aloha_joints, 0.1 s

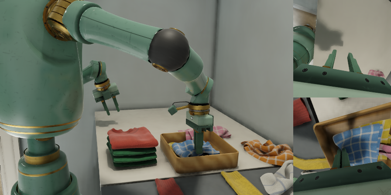R joints 58 71 -82 101 93 -84 82, 381 -431 852, -4 -9 -99, 41 91 -10, 2. L joints 14 14 -49 123 51 -132 -14, 344 68 870, 33 -3 -94, 86 -39 32, 36. Torso joints 379. Base. Camera -233 -977 1222, 58 78 -24, 81 -59 1
[0.250, 0.241, -0.853, 2.147, 0.883, -2.298, -0.241, 0.33, 1.015, 1.244, -1.433, 1.762, 1.626, -1.464, 1.436, 0.02, 0.379, 0.000, 0.000, 0.000]

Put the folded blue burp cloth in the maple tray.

[0.250, 0.241, -0.853, 2.147, 0.882, -2.298, -0.241, 0.33, 1.022, 1.268, -1.418, 1.776, 1.660, -1.459, 1.409, 0.05, 0.379, 0.000, 0.000, 0.000]
